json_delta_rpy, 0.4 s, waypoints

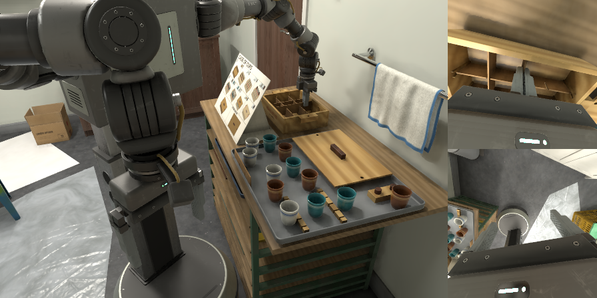R 544 -275 358, 0 0 -100, 0 -100 0, 110. L 119 804 64, 0 0 -100, 85 -52 0, 2. Base. Camera 863 -449 718, -62 58 -53, 71 70 -7

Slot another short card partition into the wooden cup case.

{"right": {"position": {"x": -0.3, "y": -0.1, "z": -0.2}}, "left": {"position": {"x": -1.4, "y": 1.4, "z": -4.0}, "rotation": {"roll": 0.1, "pitch": -0.1, "yaw": 0.1}, "grip": 0.00}, "base": {"forward": 0.0, "left": 0.0, "turn_left": -0.1}}
